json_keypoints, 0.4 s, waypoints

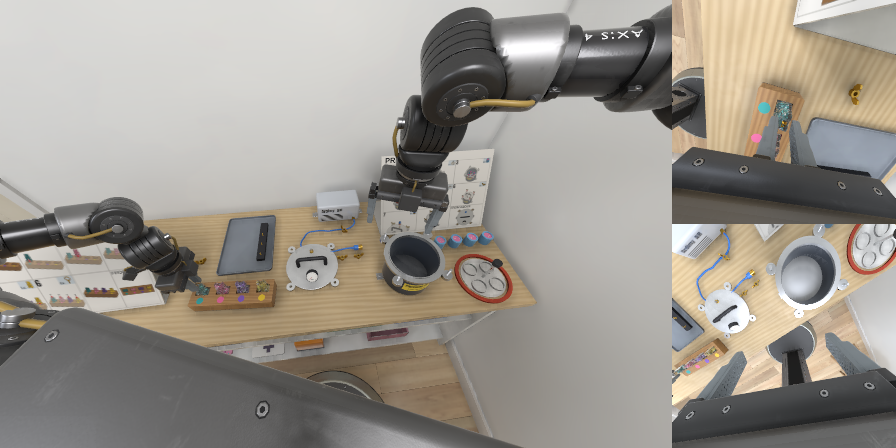R 456 -34 1134, 0 0 -100, 0 -100 0, 110. L 303 493 874, 5 1 -100, 93 36 5, 17. Base. Camera 125 19 1493, 62 16 -77, 25 -97 0
{"right": {"points": [455.9, -33.7, 1254.3, 455.8, 31.3, 1134.3, 455.9, -98.7, 1134.3]}, "left": {"points": [296.6, 492.2, 993.4, 320.0, 500.2, 874.5, 285.4, 486.7, 872.6]}, "base": [0.0, 0.0, 0.000]}

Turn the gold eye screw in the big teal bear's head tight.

{"right": {"points": [455.6, -33.7, 1254.3, 455.8, 31.3, 1134.3, 455.8, -98.7, 1134.3]}, "left": {"points": [295.9, 491.5, 993.8, 306.7, 511.4, 874.5, 297.8, 475.4, 873.5]}, "base": [-0.1, 0.1, 0.000]}
